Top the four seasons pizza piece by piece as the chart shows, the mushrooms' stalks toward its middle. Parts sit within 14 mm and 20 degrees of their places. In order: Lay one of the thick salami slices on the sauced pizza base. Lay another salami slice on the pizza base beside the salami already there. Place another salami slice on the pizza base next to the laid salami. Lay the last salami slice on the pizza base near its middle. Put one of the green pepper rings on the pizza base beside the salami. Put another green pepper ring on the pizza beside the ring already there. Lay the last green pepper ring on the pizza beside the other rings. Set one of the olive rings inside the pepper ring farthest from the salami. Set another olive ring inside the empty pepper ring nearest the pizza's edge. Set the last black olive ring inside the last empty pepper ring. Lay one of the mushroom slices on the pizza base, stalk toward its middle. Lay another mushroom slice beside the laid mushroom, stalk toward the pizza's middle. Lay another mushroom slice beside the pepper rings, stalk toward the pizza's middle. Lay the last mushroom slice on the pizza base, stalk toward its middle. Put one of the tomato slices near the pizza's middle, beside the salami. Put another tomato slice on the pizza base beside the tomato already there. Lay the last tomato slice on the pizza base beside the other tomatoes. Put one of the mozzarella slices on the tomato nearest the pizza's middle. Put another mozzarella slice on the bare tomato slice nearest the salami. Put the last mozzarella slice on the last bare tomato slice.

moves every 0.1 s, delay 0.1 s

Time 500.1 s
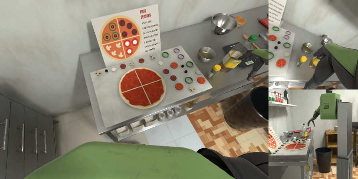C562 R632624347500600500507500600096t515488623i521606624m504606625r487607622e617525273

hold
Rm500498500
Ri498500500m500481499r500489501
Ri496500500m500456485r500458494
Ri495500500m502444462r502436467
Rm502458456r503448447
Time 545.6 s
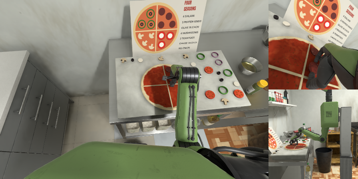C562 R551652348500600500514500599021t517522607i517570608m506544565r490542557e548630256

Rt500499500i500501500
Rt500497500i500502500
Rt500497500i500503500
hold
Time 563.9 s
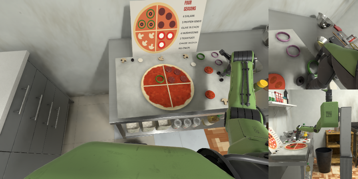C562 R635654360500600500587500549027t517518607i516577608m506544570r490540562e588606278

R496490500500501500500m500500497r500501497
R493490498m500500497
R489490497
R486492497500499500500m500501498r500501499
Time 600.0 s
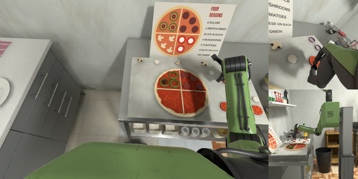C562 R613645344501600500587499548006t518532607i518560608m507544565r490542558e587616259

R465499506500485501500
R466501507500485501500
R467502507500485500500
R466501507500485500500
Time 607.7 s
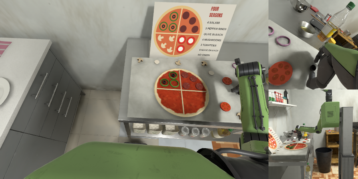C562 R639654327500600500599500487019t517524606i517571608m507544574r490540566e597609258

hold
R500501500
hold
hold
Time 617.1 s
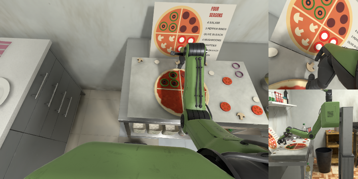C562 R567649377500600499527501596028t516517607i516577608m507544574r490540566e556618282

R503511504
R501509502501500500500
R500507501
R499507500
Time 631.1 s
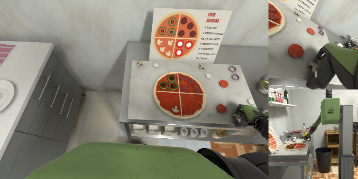C562 R629662298503600499541499591018t517523607i517569608m507544567r490541559e626558229

R497490501499504491500t500502499m500501498r500501499
R497488500499504490500
R497486499499505490500
R495485499499505491500
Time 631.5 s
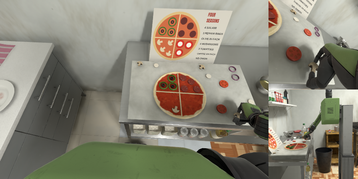C562 R629658298517599497546495589018t517523607i517569608m507544564r490542558e627556231

R494485499500505492500
R491484499501505492500e501495507
R488483498501505494500e501494509
R484483498501503496500e501494508
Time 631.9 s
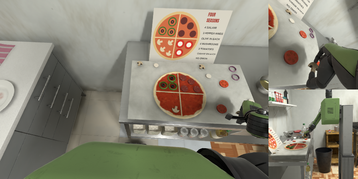C562 R625649298529596495553488584018t517523607i517568608m507545564r490542558e627553235

R480484499501501498500e500495506
R477488500501498500500e500497504
R476491501500495502500e500497504
R474494502499492503500e500498502
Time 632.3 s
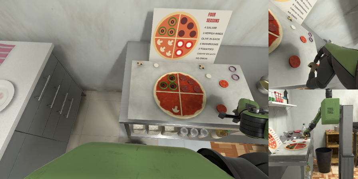C562 R617644298530595497552487584018t517523607i517568608m507545564r490542558e628552236

R471495503498489504500
R470497504498487505500
R471498505497485505500
R472499504496484505500
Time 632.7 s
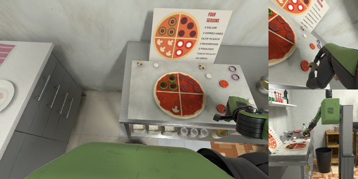C562 R604642299525597499537492593018t517523607i517568608m507545564r490542558e628551238

R473499503496484504500
R475500502497484504500
R477501501497484504500
R480501501497484503500
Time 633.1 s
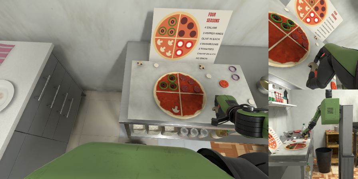C562 R593642300519598499513499599018t517523607i517568608m507545564r490542558e628548242

R482501502497484503500
R482501502497484503500
R483500501498484502500
R484500501498484502500
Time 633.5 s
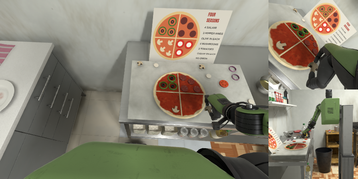C562 R585642301516599499488503599018t517523607i517568608m507545564r490542558e627544247

R485499501498483502500
R486500501498483501500
R487500500498484501500
R488500500498484502500
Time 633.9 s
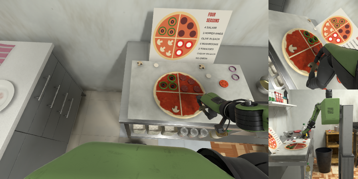C562 R578642301514599500464506593018t517523607i517568608m507545564r490542558e626541251

R489500500498483502500
R490500499498483501500
R490500499499484501500
R491500500499484501500
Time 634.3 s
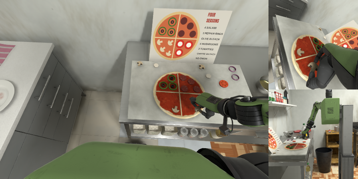C562 R573642301512599500441507581018t517523607i517568608m507545564r490542558e625538257

R493499500499484501500
R494500499498484501500
R495500498498483500500
R496500498499483500500
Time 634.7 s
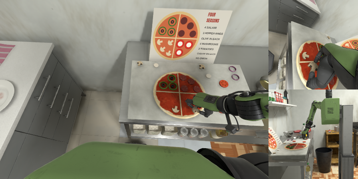C562 R570642301511599501421508561018t517523607i517568608m507545564r490542558e622533265

R496500498499484501500
R497500498499484501500
R498499498499484501500
R499499499498484501500
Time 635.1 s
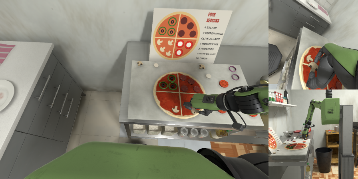C562 R569642300509600503408508539018t517523607i517568608m507545564r490542558e619530271

R499499499498483502500
R499499499499483502500
R500499499499484501500
R500499499498484501500
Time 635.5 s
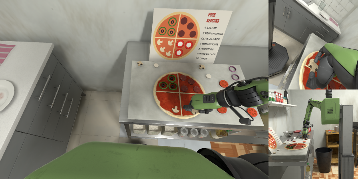C562 R568642299507600503402506517018t517523607i517568608m507545564r490542558e616528275

R500498499498484502500
R500497499498484503500
R501497499498484503500
R501497499498484502500
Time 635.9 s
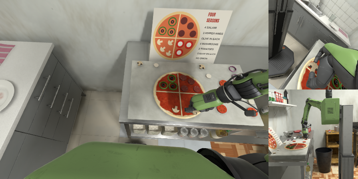C562 R568641299503600501400503492018t517523607i517568608m507545564r490542558e612526282

R501497499498485502500
R500498500499491502500
hold
hold
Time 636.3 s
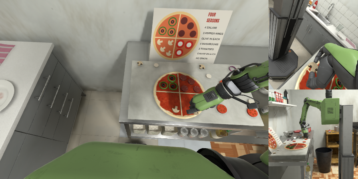C562 R569640298499600499403499475018t517523607i517568608m507545564r490542558e607525288

R501500499500500500500
R500500500
B500500504
B500500517
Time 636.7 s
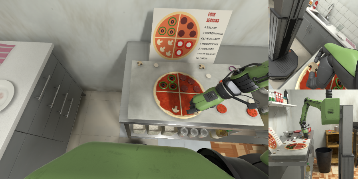C562 R569640298499600499403499475018t517523607i517568608m507545564r490542558e607525288

B500500535
B500500551
B500500560
B500500563
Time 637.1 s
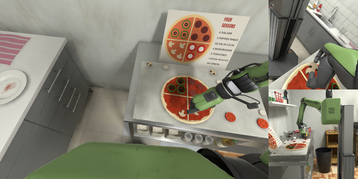C562 R569640299499600500403499475018t517523607i517568608m507545564r490542558e608525286

B500500559
B500500550
B500500537
B500500520
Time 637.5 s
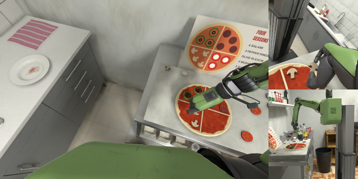C562 R569640298500600499403499475018t517523607i517568608m507545564r490542558e608524287

hold
hold
hold
hold
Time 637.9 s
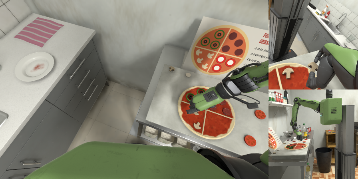C562 R569640298499600499403499475018t517523607i517568608m507545564r490542558e607525289

hold
hold
R500502500
R500509500e500509500
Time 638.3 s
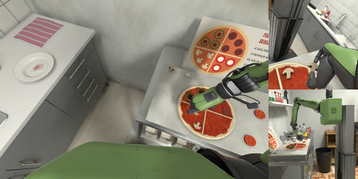C562 R569640298499600499403499475018t517523607i517568608m507545564r490542558e607524288

R500517500e500517500
R500523500e500522501
R499527501e500523501
R499526501e500523501
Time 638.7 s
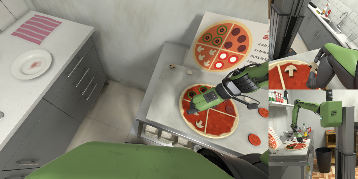C562 R569641298500600500403500475018t517523607i517568608m507545564r490542558e607525288

R498524501e500522501
R498523501e500522500
R499519502e500520499
R499511502e500513499
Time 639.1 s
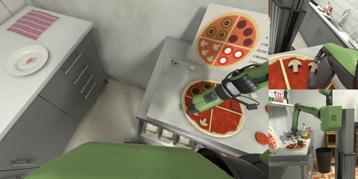C562 R569641298500600500403500475018t517523607i517568608m507545564r490542558e607524289

hold
hold
hold
hold
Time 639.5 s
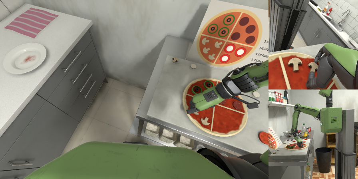C562 R569640298499600499403499475018t517523607i517568608m507545564r490542558e607524288

hold
Rt500501499i500498499
Rt501500500i500499500
Rt500498500i500502500
Rt500497500i500503500
Rt499496500i500504500
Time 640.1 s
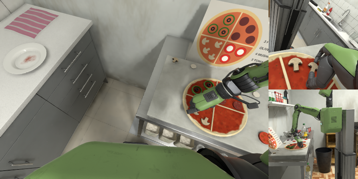C562 R569640298499600499403499475020t517522607i517569608m507545564r490542558e607525288

Rt499498500i499504500m500499503r500499502
Rm500499506r500499505
Rm500500506r500499506
Rt500500499m500500506r500499506
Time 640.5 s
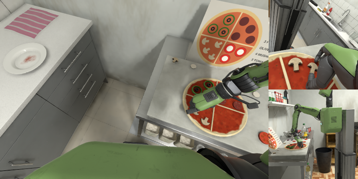C562 R569640298499600499403499475024t516519607i517573608m507543568r490541561e607525288

Rm500500504
Rm500500503
Rr500500501
hold
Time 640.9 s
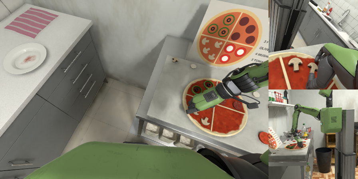C562 R569640298499600499403499475024t517519606i516574608m507544573r490540566e607525288

R500498500499500500500
R499495501497501501500
R500491502495501502500
R501489503494502502500m499500501
R502488503493504502500
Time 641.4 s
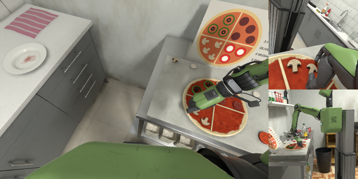C562 R569637299497600494403496476024t517519606i516574608m507544574r490540566e606523289

R503486503492506503500
R506486504492510503500
R509489507494514502500
R512491510496516501500
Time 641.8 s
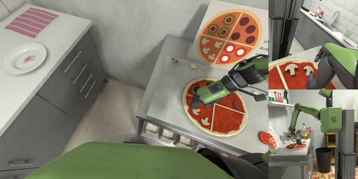C562 R570632300493598484401491486024t517519606i516574608m506544574r490540566e608522286

R513492512498517501500
R513493514500518501500i500501499
R513495516501518500500
R514497517503518499500t500499501i500502500
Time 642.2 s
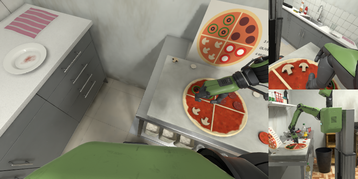C562 R576628306486598484402488516024t517519606i516574608m506544574r490540566e615524275

R515499518504519499500t500499500
R515500518504519499500t500498500
R515500518505518498500
R515500519506517498500i499501500
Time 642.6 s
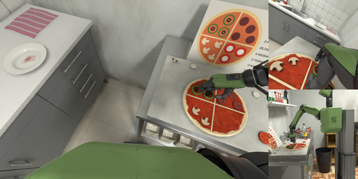C562 R583627314484599494410488542027t517518606i516576608m506544574r490540566e620527265

R516499519506518498500
R516499518506518499500t499499500i500501500
R516500517506518499500
R516501516506518498500
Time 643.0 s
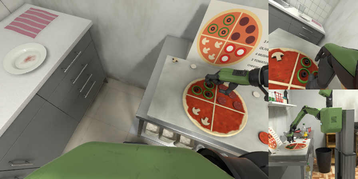C562 R589627322486599505422486562028t517517606i516577608m506544574r490540566e623530259

R516501515506517498500
R517500514506517499500
R518500513506518499500
R519500512506518499500
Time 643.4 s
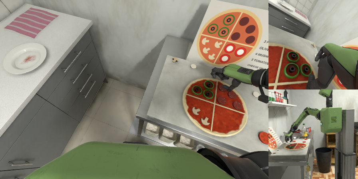C562 R597627329491598516441481579028t516517607i516577608m506544574r490540566e626535251

R519500510506518499500
R519500509505518500500
R519500508505518500500
R520500507505518499500
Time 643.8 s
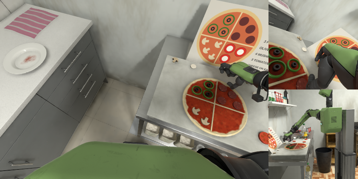C562 R607627335498596527468474591028t516517607i516577608m506544574r490540566e627544243

R520500505505518500500
R519501503505518501500
R518501502505518501500
R518501501505518501500
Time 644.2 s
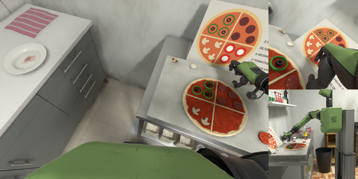C562 R615627337505594533491468594028t516517607i516577608m506544574r490540566e628550238

R519501500505518501500
R518501500504518501500
R517500499504518502500
R516500498504518502500
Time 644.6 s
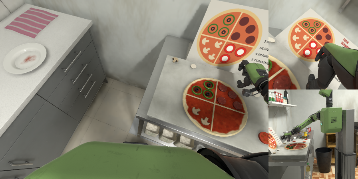C562 R624627337513592537518461591028t516517607i516577608m506544574r490540566e627559233

R515500497504518502500
R515501497504518503500
R514501497504518504500
R514501497504518504500
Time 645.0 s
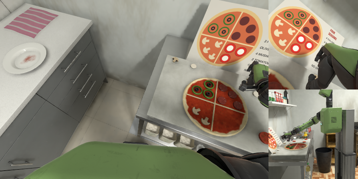C562 R631627336519591538543458580028t516517607i516577608m506544574r490540566e624569229

R513502498503518504500
R513503498503518504500
R512502499503517505500
R510502500502517505500
